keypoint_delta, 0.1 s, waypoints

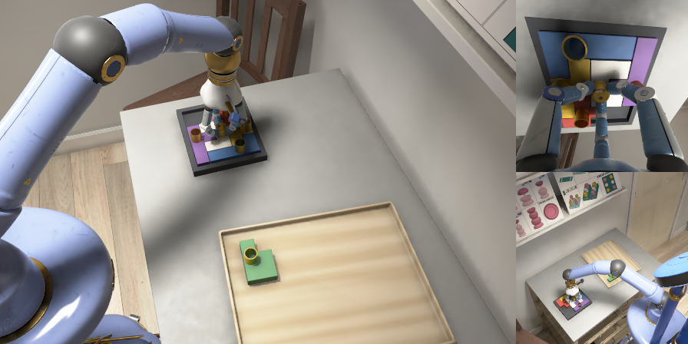R -81 818 761, -8 100 -4, -98 -7 17, 19, tips 0 -20 145, 14 7 144, -14 7 144. Base. Camera 864, 1 79 61, 100 -1 0

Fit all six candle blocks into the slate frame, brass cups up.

R501501500503500499494498501t500497500i502502500m497502501 B500500500
